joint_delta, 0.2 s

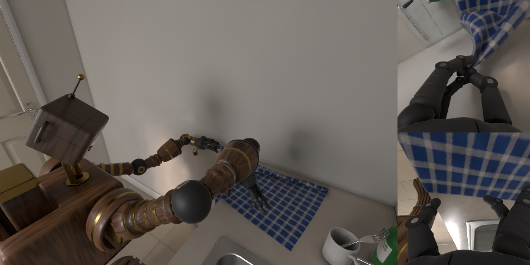R joints -5 129 94 129 -92 93, 426 -521 961, -16 0 -99, 0 -100 0, 86, tips 0 -56 145, 23 103 129, 0 47 147, -23 103 129. L joints 66 -21 40 -106 67 78, 739 -222 952, 13 -99 0, 50 7 -86, 0, tips 0 -2 141, 23 13 140, 0 -14 150, -23 12 140. Torso joints 477. Camera -137 -731 1569, 72 53 -45, 59 -81 -2

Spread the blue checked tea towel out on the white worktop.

R506516529521515521490t500508499i500500500m500496500r500500500 L500500500500500500500t500484489i500500500m500524489r500500500
